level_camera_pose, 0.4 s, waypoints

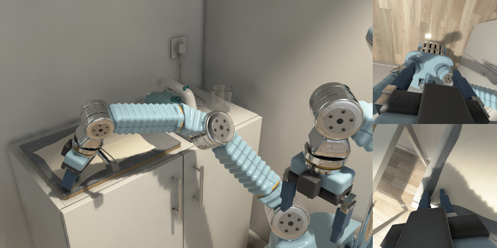R -304 589 761, -44 89 13, 25 -1 97, 27. L 233 471 498, 0 100 0, -66 0 75, 94. Camera 1428, 0 48 88, 100 0 0
R424647440456589513525499597027 L558618374500600500434500575094

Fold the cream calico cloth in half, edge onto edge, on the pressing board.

R424648441456589513525498597019
